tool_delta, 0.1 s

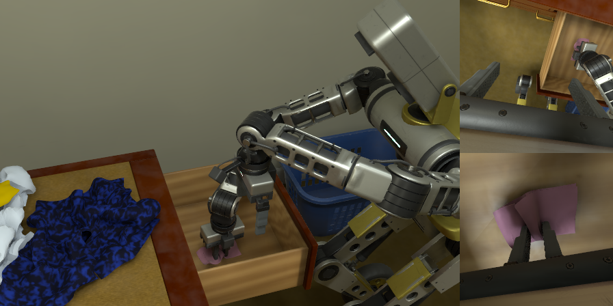R 5 1236 1099, -4 100 8, 91 1 42, 20. L 67 862 890, 0 100 0, -31 0 95, 110. Camera 1802, 2 62 78, 100 -3 0

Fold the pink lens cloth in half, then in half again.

R500497504500500500506 L501500500500500500500
